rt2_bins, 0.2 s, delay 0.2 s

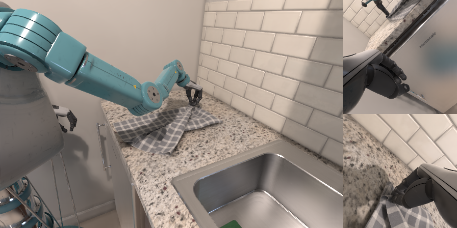R 619 -484 950, 7 -10 -99, 61 -78 12, 0, tips 14 40 125, 22 49 125, 5 44 123. L 308 32 855, 12 -13 -98, -66 73 -18, 10, tips 15 -34 124, 21 -59 125, 4 -60 125. Camera -243 -619 1324, 85 25 -46, 30 -95 5

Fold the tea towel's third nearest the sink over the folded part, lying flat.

0 127 128 127 128 128 128 255 128 128 128 128 128 128 128 128 128 128 128 128 128 128 128 229 128 128 128 128 128 128 128 128 128
